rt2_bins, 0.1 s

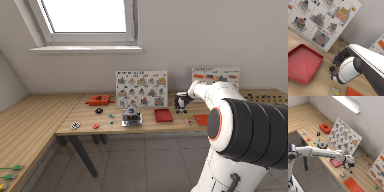R 649 -144 39, 1 0 -100, 100 -2 1, 34, tips 21 39 177, 33 94 178, 9 94 178, -14 57 94, -30 56 84. Base. Camera 30 152 586, 83 -4 -56, -5 -100 0

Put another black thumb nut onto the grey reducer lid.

0 128 128 124 128 128 128 190 128 128 128 128 128 128 128 128 128 128 128 128 128 128 128 128 128 128
